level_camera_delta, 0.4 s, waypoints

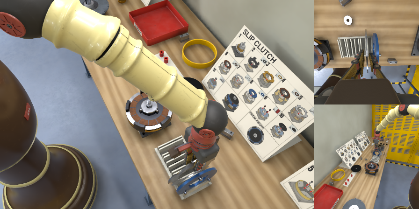R 111 802 295, -1 100 -1, 45 0 -89, 16. Base. Camera 962, 0 84 54, 100 0 0

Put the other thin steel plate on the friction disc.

R500500500500500500484 B500500500
